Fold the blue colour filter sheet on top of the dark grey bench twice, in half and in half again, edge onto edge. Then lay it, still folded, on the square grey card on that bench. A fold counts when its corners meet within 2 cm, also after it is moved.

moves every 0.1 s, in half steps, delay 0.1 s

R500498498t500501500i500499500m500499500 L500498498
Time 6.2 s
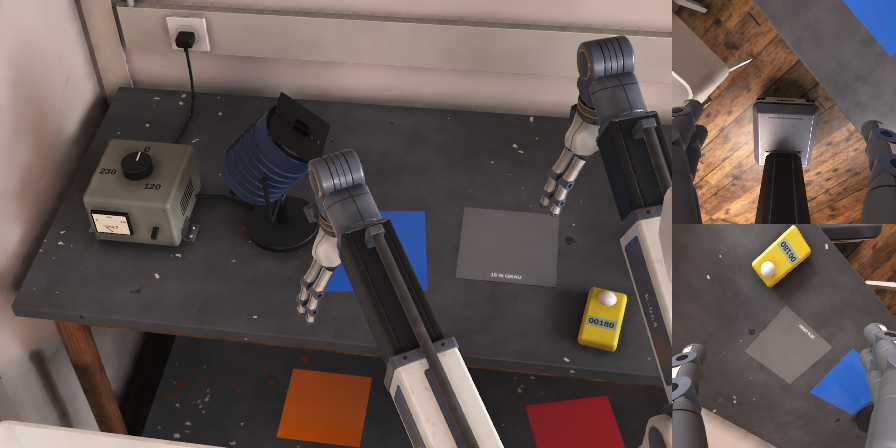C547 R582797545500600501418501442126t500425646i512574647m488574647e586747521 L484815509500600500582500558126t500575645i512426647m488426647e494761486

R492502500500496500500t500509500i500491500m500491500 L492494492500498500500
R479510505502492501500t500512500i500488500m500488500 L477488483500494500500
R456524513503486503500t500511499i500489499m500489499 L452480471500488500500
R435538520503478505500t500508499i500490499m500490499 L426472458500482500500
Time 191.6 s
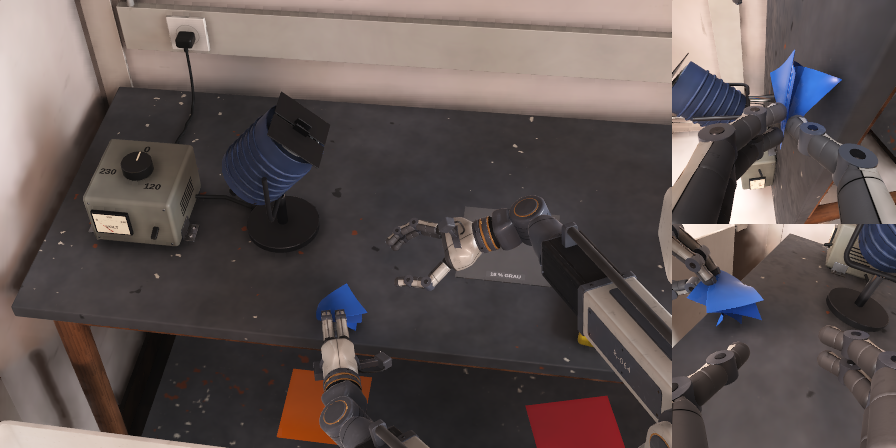C547 R508848551408539503492474596060t500461645i512538646m488538646e572819525 L477853522489522597502598478000t500511648i512494648m488493647e496829443

R500506492497500503500m500504500 L500492500
R500506492495502503500t500495500i500505500m500505500
R500506492495502505500
R500506490497502505500t500495500i500505500m500505500 L501498498
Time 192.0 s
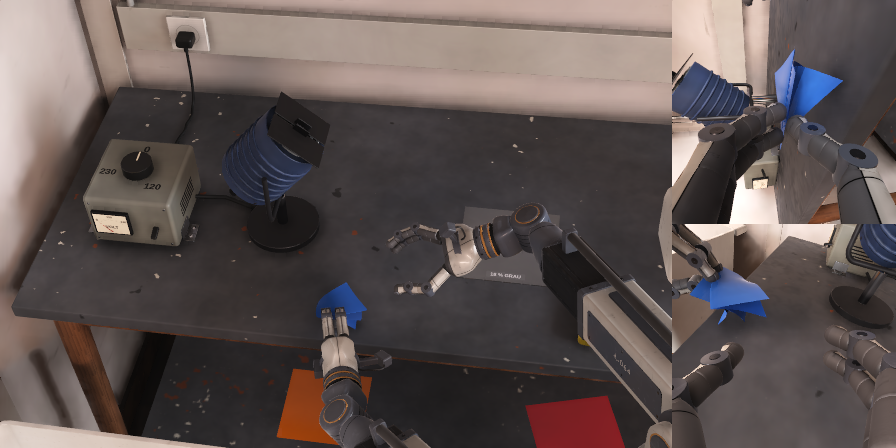C547 R507850550407537503494477597070t500456645i512543646m488543646e572822524 L477852522489521597502598479000t500511648i512494648m488493647e496828443

R500506490497500503500
R500506490497500503500t500495500i500506500m500506500
R500506490497502503500i500504500m500504500
R500508490497502505500t500495500i500506500m500506500
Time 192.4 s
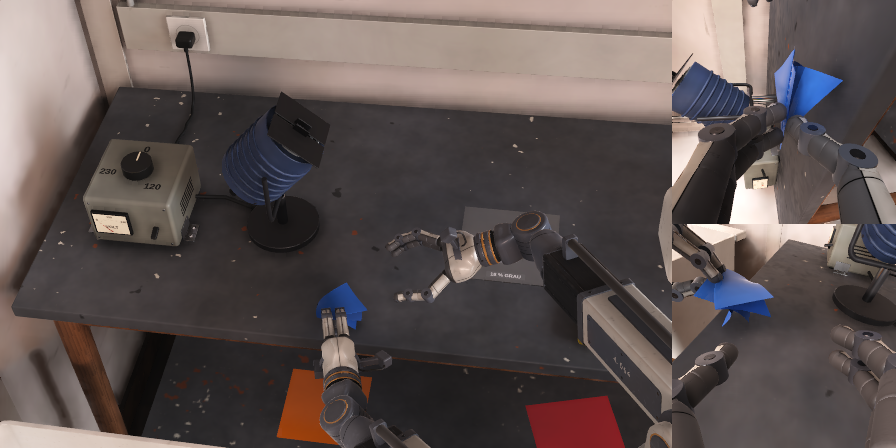C547 R507852548406535502495479598080t500451645i512548647m488548647e572824523 L478852522489521597502598479000t500511648i512494648m488493647e497828443

R498508490t500497500i500503500m500503500
R498506490497500505500t500495500i500505500m500505500
R497506488t500497500i500502500m500502500
R497508488497502505500t500494500i500506500m500506500
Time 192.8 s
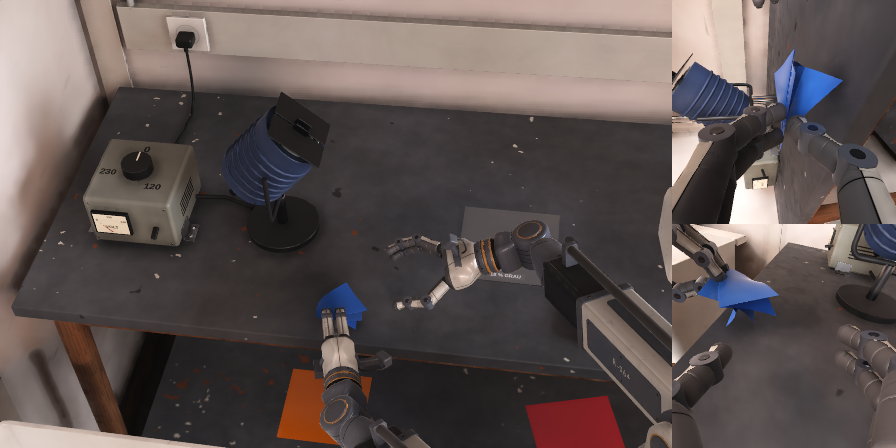C547 R507854546405532502496481598090t500446645i512553647m488553647e572827521 L478852522489521597502598479000t500511648i512494648m488493647e496828443

R497508486t500498500i500503500m500503500
R495508487497502505500t500494500i500506500m500506500
R493508487t500498500i500502500m500502500
R489508488499500504500t500494500i500506500m500506500
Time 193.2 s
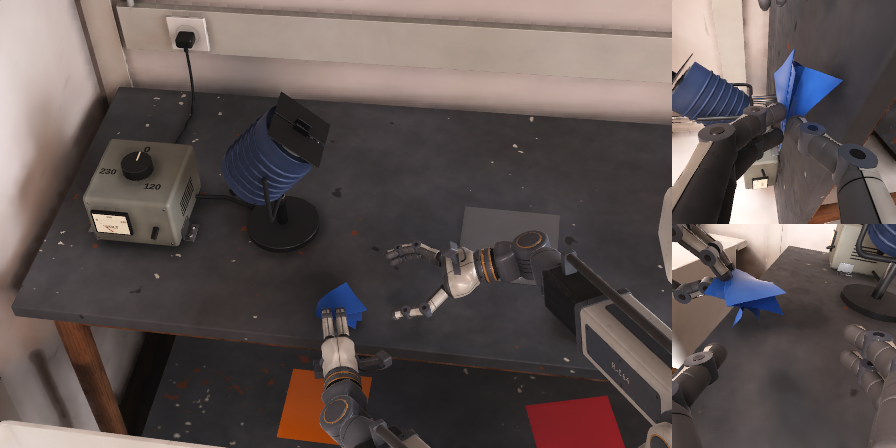C547 R506856544404529503498482598100t500441645i512558647m488558647e572830519 L478852522489521597502598479000t500511648i512494648m488493647e497828443

R486508487499500504500t500497500i500503500m500503500
R481506488497500505500t500493500i500507500m500507500
R475506490t500497500i500503500m500503500
R473504492t500495500i500505500m500505500
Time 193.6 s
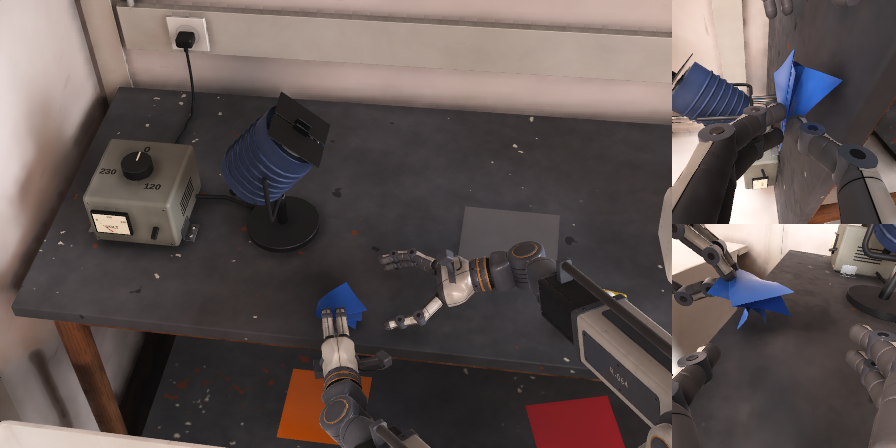C547 R502858542404526503498484599112t500435645i512564647m488564647e569833517 L478852522489521597502598479000t500511648i512494648m488493647e497828443

R474502494t500498500i500502500m500502500
R480500495t500497500i500503500m500503500
R487498497t500499500i500501500m500501500
hold
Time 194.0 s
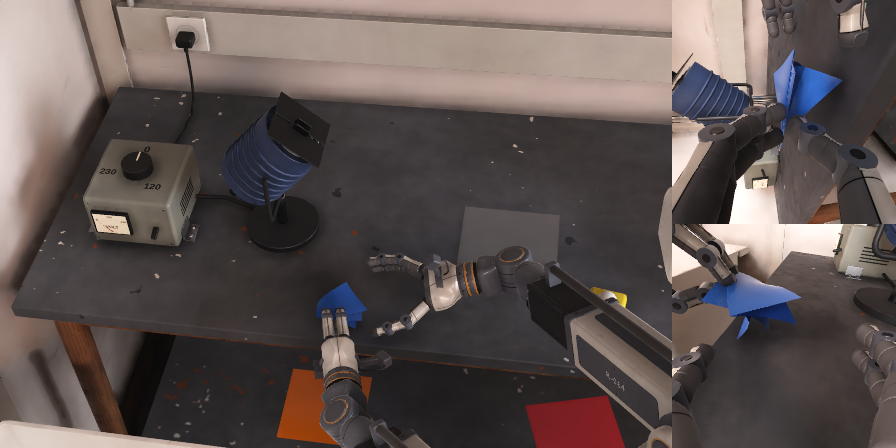C547 R497859541404526503498484599119t500431645i512568647m488568647e565834517 L478852522489521597502598479000t500511648i512494648m488493647e497828443

hold
hold
R498498499
R493498498
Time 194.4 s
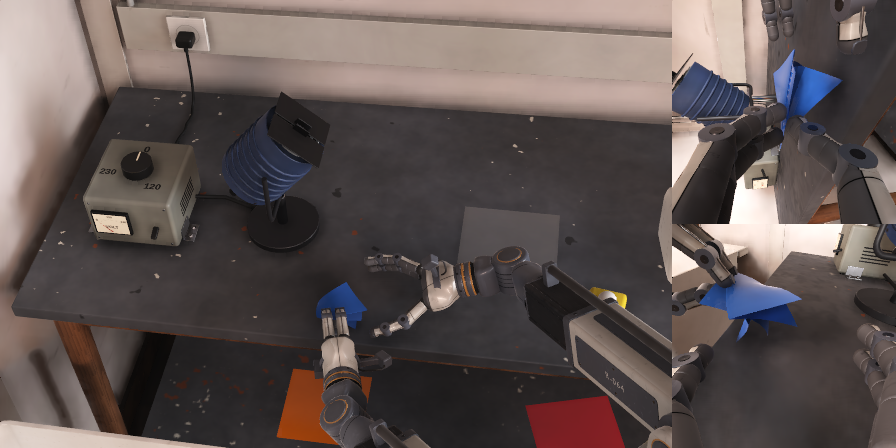C547 R497859541404526503498484599120t500431645i512568647m488568647e565834517 L478852522489521597502598479000t500511648i512494648m488493647e496828443

R487498497498500500500
R481498498
R477498499
R477496499
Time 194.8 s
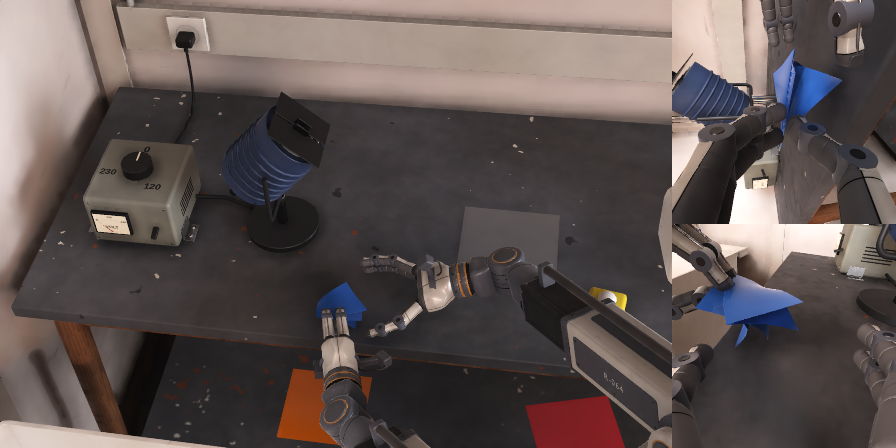C547 R493859541403526502498485599120t500431645i512568647m488568647e562834517 L478852522489521597502598479000t500511648i512494648m488493647e497828443

R477496499
R478496501
R481498507
R487498514
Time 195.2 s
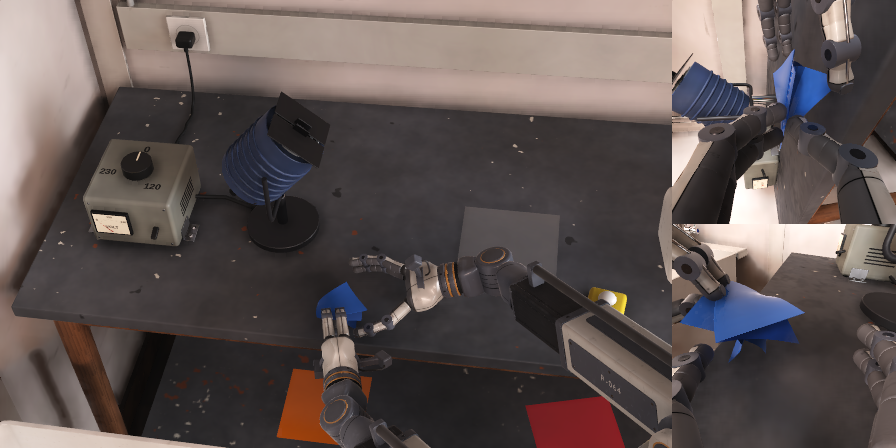C547 R489859541403526502498485599120t500431645i512568647m488568647e558834518 L478852522489521597502598479000t500511648i512494648m488493647e497828443

R492498518 L501498496
R499498521 L501498494
R503498522 L501500494
R503498522 L501502494
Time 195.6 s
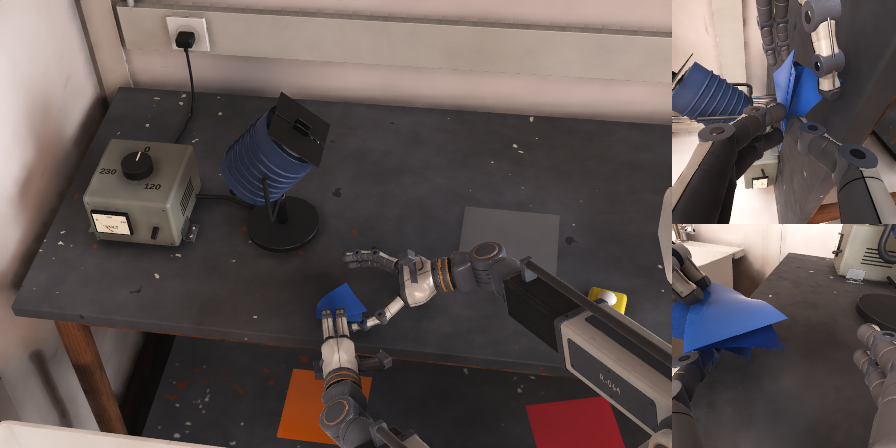C547 R487859545403526502498485599120t500431645i512568647m488568647e557834523 L478852521489521597502598479000t500511648i512494648m488493647e497829442

R503500522 L500506490498500500500
R505504519 L499510488
R504506516 L501514487496500499500
R504506509 L501516487494500499500
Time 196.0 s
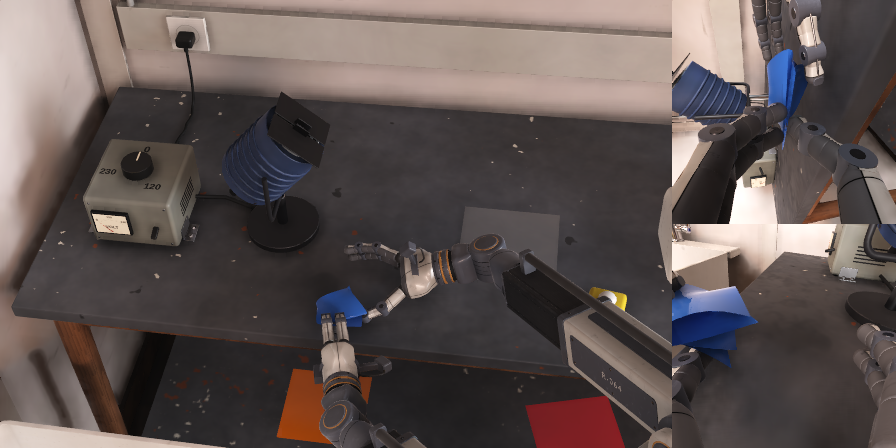C547 R488860550403526502498485599120t500431645i512568647m488568647e557836527 L477854519489522597502598478000t500511648i512494648m488493647e496830441

R506502507 L499518488494500499500
R505500505 L500518490494500499500
L500512492496500499500
R502498500 L501506496496500499500
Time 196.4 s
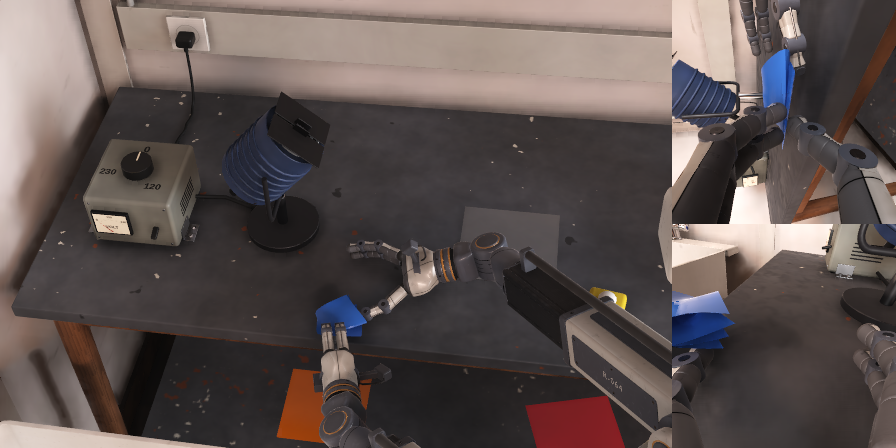C547 R489861551403526502498485599120t500431645i512568647m488568647e558836528 L477858517490527596503596474000t500511648i512494648m488493647e496831440

R504498499 L501502498
hold
hold
hold
